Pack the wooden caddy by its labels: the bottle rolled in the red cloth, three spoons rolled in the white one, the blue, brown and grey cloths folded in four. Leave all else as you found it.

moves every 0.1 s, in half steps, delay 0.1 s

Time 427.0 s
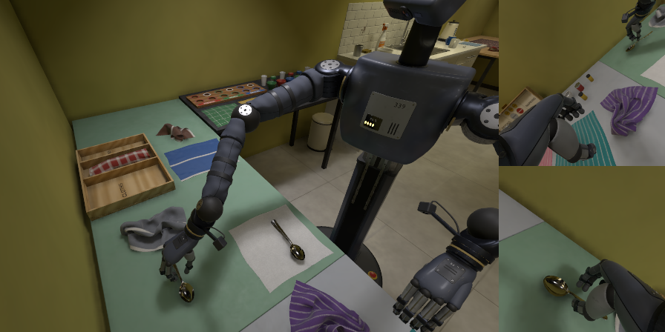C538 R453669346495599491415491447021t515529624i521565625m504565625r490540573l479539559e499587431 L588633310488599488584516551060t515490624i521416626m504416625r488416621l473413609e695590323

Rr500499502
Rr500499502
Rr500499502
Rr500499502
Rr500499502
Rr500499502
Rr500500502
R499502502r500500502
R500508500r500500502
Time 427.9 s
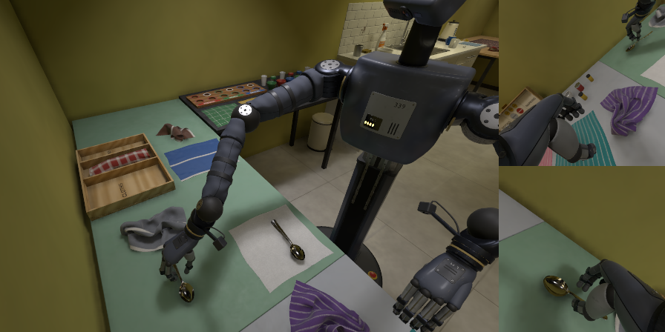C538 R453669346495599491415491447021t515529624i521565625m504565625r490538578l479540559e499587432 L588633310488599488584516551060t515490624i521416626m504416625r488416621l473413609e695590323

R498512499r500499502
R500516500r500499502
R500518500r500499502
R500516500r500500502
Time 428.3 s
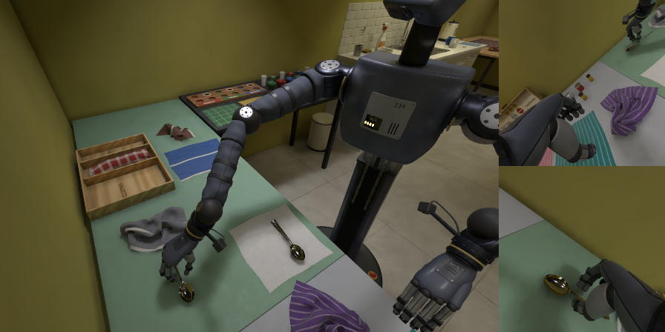C538 R452672346495599491415491447021t515529624i521565625m504565625r490537581l479540559e500589430 L588633310488599488584516551060t515490624i521416626m504416625r488416621l473413609e695590323

R498514499r500500502
R498512499r500500502
R501510498r500499502
R500506500498502499500r500499502
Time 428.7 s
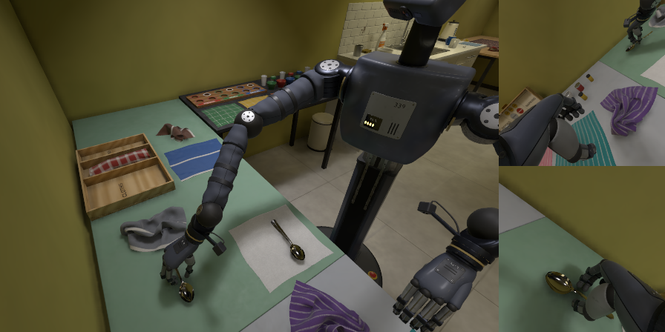C538 R452675345495599491415491447021t515529624i521565625m504565625r490537584l479540559e502591429 L588633310488599488584516551060t515490624i521416626m504416625r488416621l473413609e695590323

Rr500500502
R499500502500500500500r500500502
R500500500r500500502
Rr500500502
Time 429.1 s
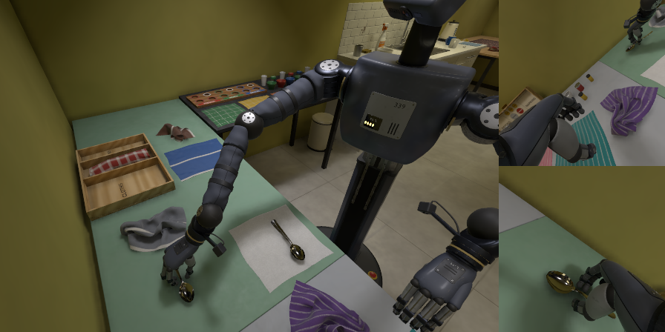C538 R452675345495599491415491448021t515529624i521565625m504565625r490536587l479540559e502592429 L588633310488599488584516551060t515490624i521416626m504416625r488416621l473413609e695590323

Rt500507500i500497500m500496500r500500502
Ri501497500r500500502
Rt500507500i501497500m500496500r500500502
Rt501508499i500497500m500495499r500500502
Ri500497500m500495499r500500502
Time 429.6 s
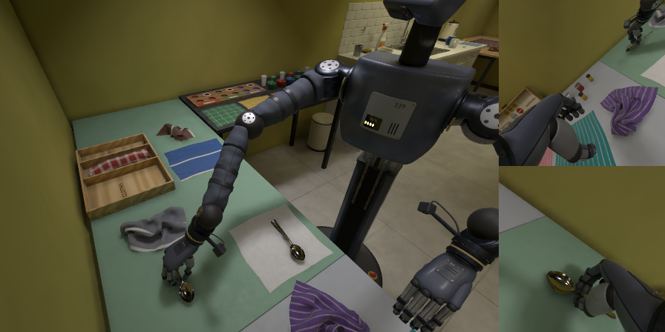C538 R452675345495599491415491448010t515536625i522562625m504560625r490536590l479540559e502592429 L588633310488599488584516551060t515490624i521416626m504416625r488416621l473413609e695590323

Ri500497500m500495499r500500502
Ri500497500m500495499r500500502
Rt500502500i500497500m500495499r500500502
Rt499503500i499497500m501495499r500500502
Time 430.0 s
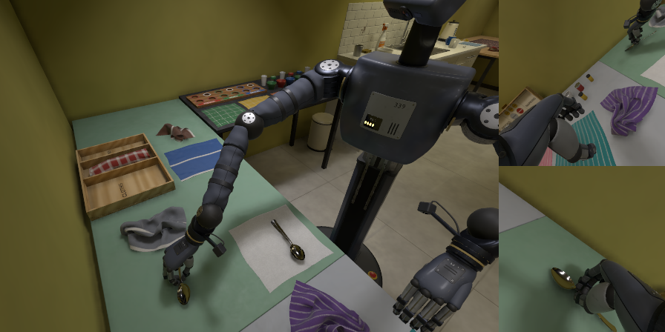C538 R452675345495599491415491448001t516540624i522558626m504555625r490536592l479540559e502592429 L588633310488599488584516551060t515490624i521416626m504416625r488416621l473413609e695590323

Rt499504499i499497500m501494498r500500502
Rt499505498i499496499m501495497r500500502
Rt499503498i500494498r500500502
Rt500500499i500494498m500501499r500500502
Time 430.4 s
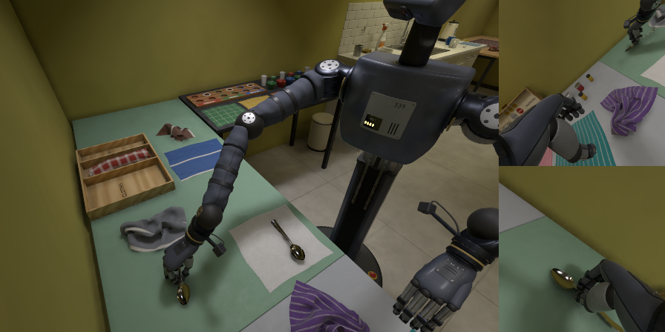C538 R452675345495599491415491448000t516543624i521555625m505550623r490536595l479540559e502592429 L588633310488599488584516551060t515490624i521416626m504416625r488416621l473413609e695590323

Rt501499500i500497499m499502501r500500502
Rm499502501r500500502
Rr500500502
Rr500500502
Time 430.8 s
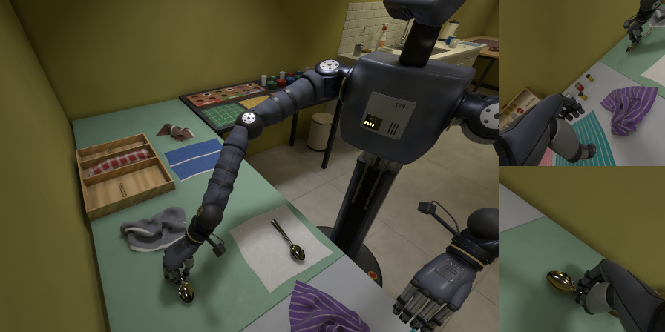C538 R452675345495599491415491448000t516540624i521553625m504551623r490537598l479540559e502592429 L588633310488599488584516551060t515490624i521416626m504416625r488416621l473413609e695590323

Rm500501500r500501502
Rr500501502
Rr500501502
Rr500500502
Rr500500502
Rr500500502
Rr500501502
Rr500501502
Rr500501502
Rr500501502
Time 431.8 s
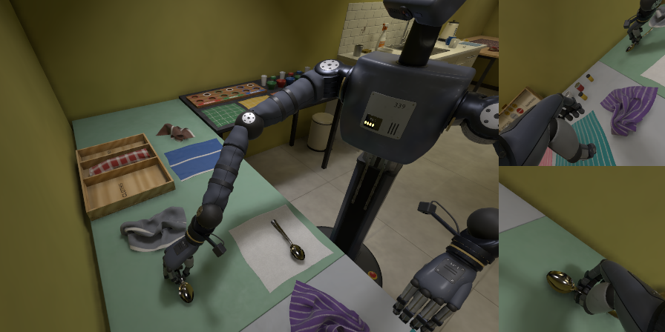C538 R452675345495599491415491448000t516540624i521553625m504552623r490539605l479540559e502592429 L588633310488599488584516551060t515490624i521416626m504416625r488416621l473413609e695590323

Rr500501502
Rr500501502
Rr499501502
hold
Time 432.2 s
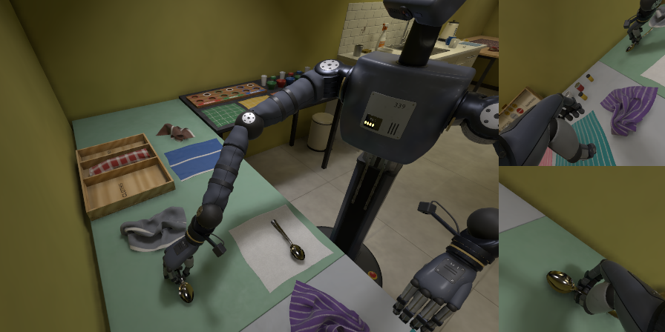C538 R452675345495599491415491448000t516540624i521553625m504552623r490540607l479540559e502592429 L588633310488599488584516551060t515490624i521416626m504416625r488416621l473413609e695590323

hold
Rr500500501
hold
hold
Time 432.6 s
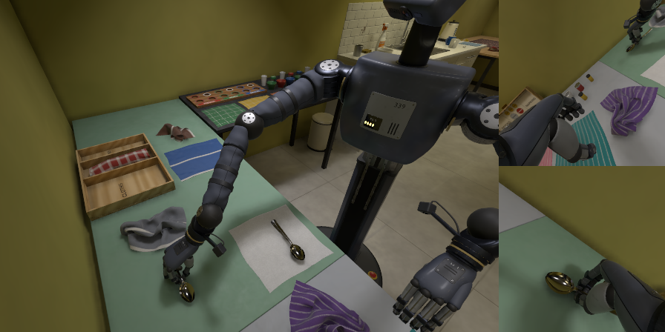C538 R452675345495599491415491448000t516540624i521553625m504552623r489540608l479540559e502592429 L588633310488599488584516551060t515490624i521416626m504416625r488416621l473413609e695590323

R500496500501500498500
R500492500503500499500
R500490500503500499500
R502490501503500499500
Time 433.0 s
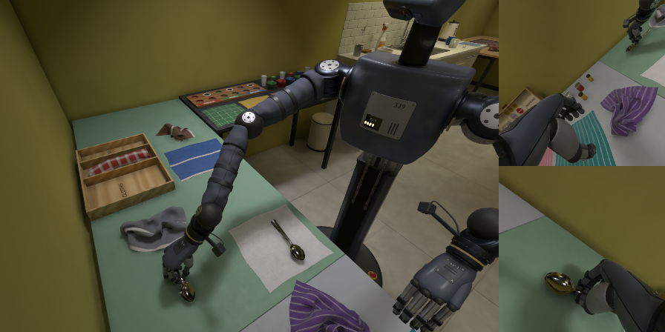C538 R452674345496600492415493448000t516540624i521553625m504552623r490540609l479540559e502591429 L588633310488599488584516551060t515490624i521416626m504416625r488416621l473413609e695590323

R502488501504502497500
R502488501504500497500
R500488500503500499500
R500488500503500499500
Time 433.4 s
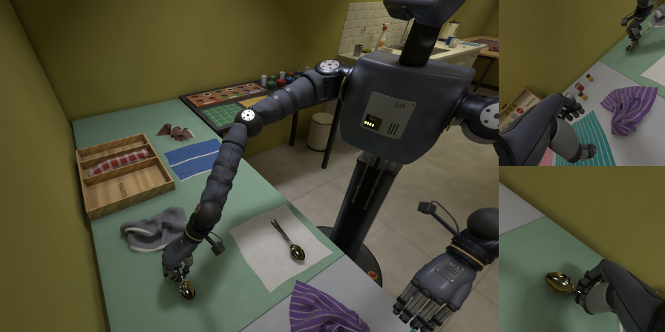C538 R452672346497600495415495448000t516540624i521553625m504552623r490540609l479540559e501589429 L588633310488599488584516551060t515490624i521416626m504416625r488416621l473413609e695590323

R501490498503500499500
R500492500503500499500
R502494501
hold
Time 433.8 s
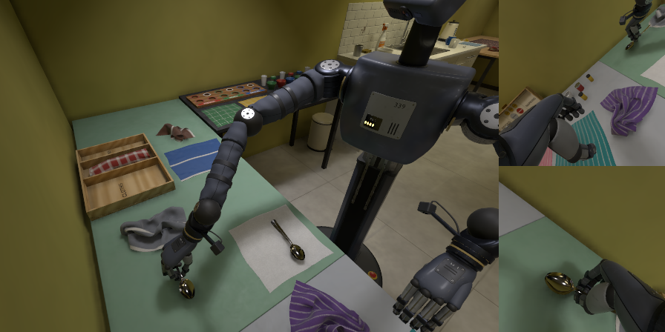C538 R453670346498600496415496448000t516540624i521553625m504552623r490540609l479540559e501588428 L588633310488599488584516551060t515490624i521416626m504416625r488416621l473413609e695590323

hold
hold
hold
R510494503501502498500
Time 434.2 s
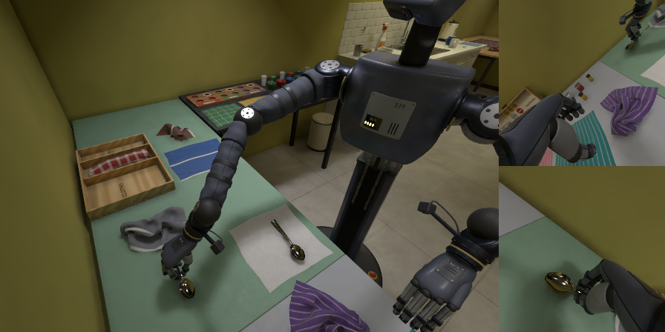C538 R453670346498600496415496448000t516540624i521553625m504552623r490540609l479540559e501588429 L588633310488599488584516551060t515490624i521416626m504416625r488416621l473413609e695590323

R521490507
R534484513501502498500e482472522
R543482518503504499500
R547488518
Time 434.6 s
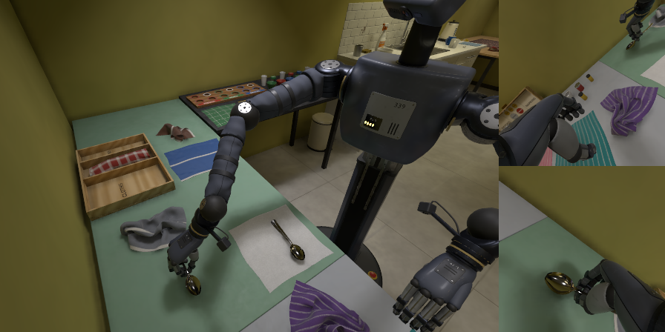C538 R460667348499600497414498450000t516540624i521553625m504552623r490540609l479540559e497583433 L588633310488599488584516551060t515490624i521416626m504416625r488416621l473413609e695590323

R550494517501502498500
R548496516
R548498516501502498500
R549498519501504498500
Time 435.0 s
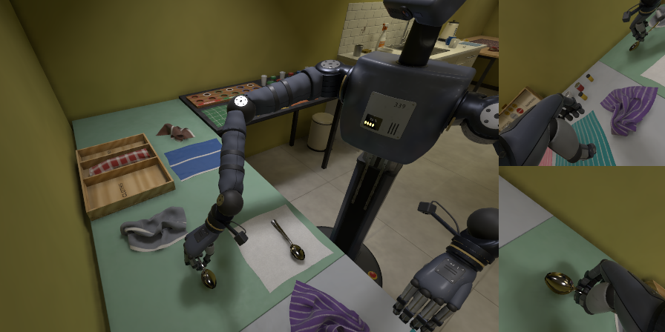C538 R470666352499600498413498451000t516540624i521553625m504552623r490540609l479540559e495582438 L588633310488599488584516551060t515490624i521416626m504416625r488416621l473413609e695590323

R552498518e494492512
R552498518501502498500e494492511
R552498518501502498500e496496507
R552498518
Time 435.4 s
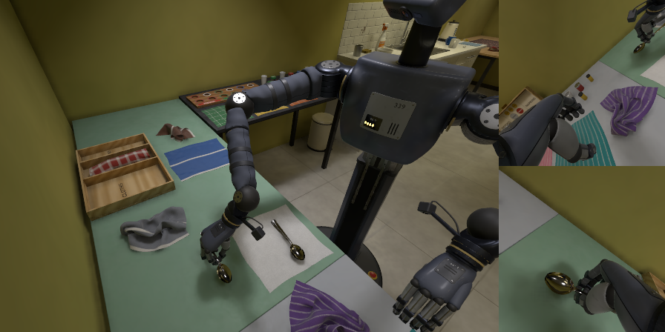C538 R482666356500600498412499453000t516540624i521553625m504552623r490540609l479540559e494580440 L588633310488599488584516551060t515490624i521416626m504416625r488416621l473413609e695590323

R550498517498502499500
R552500518499504497500
R552500518
R552498518500502500500
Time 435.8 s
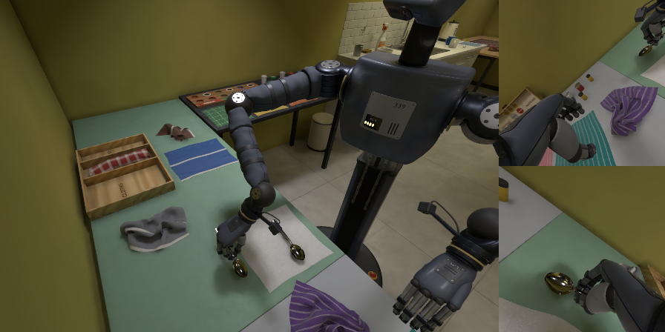C538 R493665360501600497411500455000t516540624i521553625m504552623r490540609l479540559e493581442 L588633310488599488584516551060t515490624i521416626m504416625r488416621l473413609e695590323

R552498518500502500500e502502496
R552500518501502498500e502498492
R552500518501502498500
R551500520500504500500
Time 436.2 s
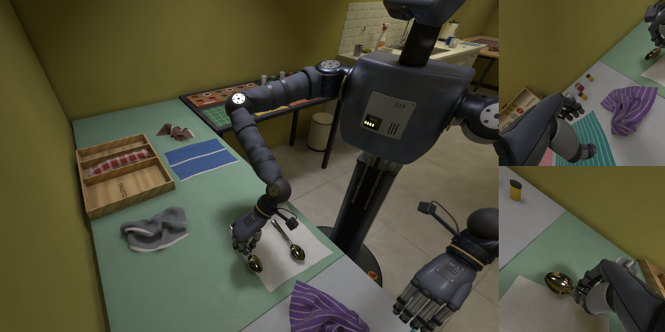C538 R505665364501600497410500456000t516540624i521553625m504552623r490540609l479540559e494582441 L588633310488599488584516551060t515490624i521416626m504416625r488416621l473413609e695590323

R549498519
R548500521501502498500
R550500521501502498500
R548500521500502500500e506506489
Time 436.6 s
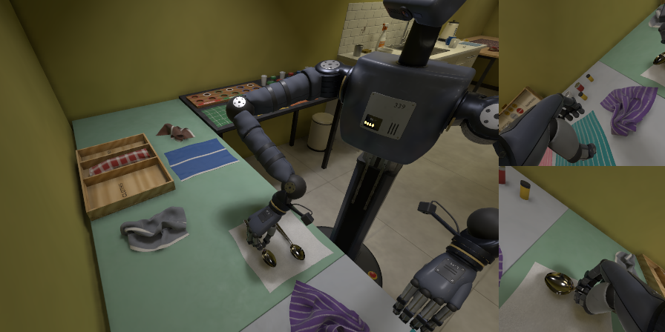C538 R516665368501600497409500458000t516540624i521553625m504552623r490540609l479540559e495585441 L588633310488599488584516551060t515490624i521416626m504416625r488416621l473413609e695590323

R548500521500502500500e507506486
R548500521501502498500e506508489
R548500521501502498500
R545500521500502500500
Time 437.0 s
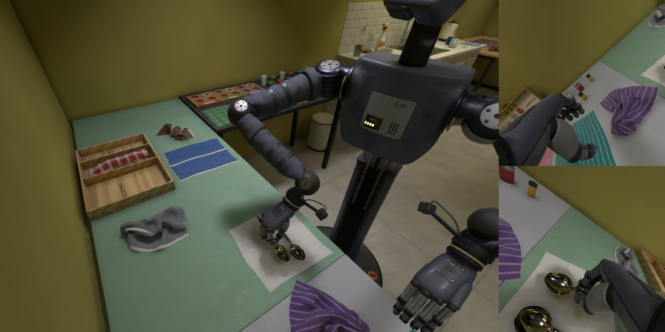C538 R526665373502600497408500460000t516540624i521553625m504552623r490540609l479540559e496587438 L588633310488599488584516551060t515490624i521416626m504416625r488416621l473413609e695590323

R543502520500502500500
R540508519
R532514517
R525514513
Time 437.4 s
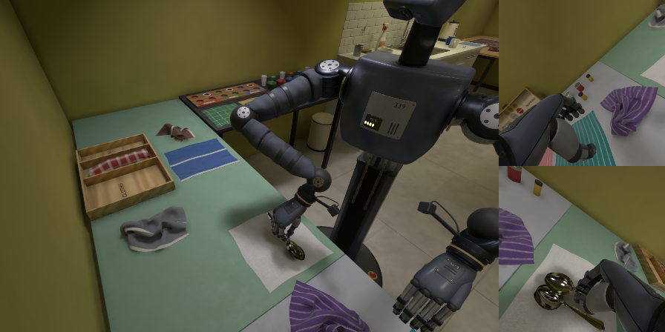C538 R535667377501600497408500461000t516540624i521553625m504552623r490540609l479540559e498591436 L588633310488599488584516551060t515490624i521416626m504416625r488416621l473413609e695590323

R518512509e506508492
Re503500495
hold
hold
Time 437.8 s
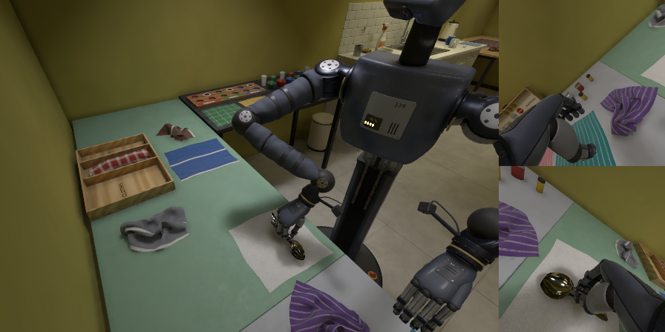C538 R537668378501600497408500461000t516540624i521553625m504552623r490540609l479540559e499592435 L588633310488599488584516551060t515490624i521416626m504416625r488416621l473413609e695590323

hold
R502500501498502499500
R502502501499502497500
R501506503497502496500
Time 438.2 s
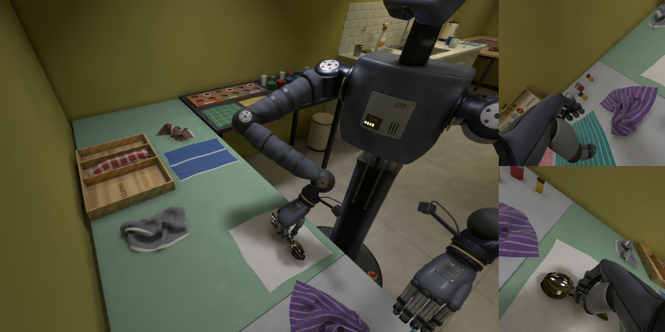C538 R537669378502600497408501461000t516540624i521553625m504552623r490540609l479540559e499593435 L588633310488599488584516551060t515490624i521416626m504416625r488416621l473413609e695590323

R499506502496502495500
R499506502496502495500
R499506502497502496500
R500506500497502496500
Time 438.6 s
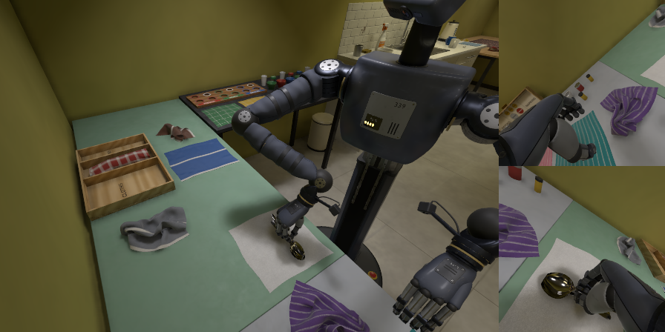C538 R537670379505600494407503463000t516540624i521553625m504552623r490540609l479540559e499594438 L588633310488599488584516551060t515490624i521416626m504416625r488416621l473413609e695590323

R500504500497502496500
R502504501496502498500
hold
hold
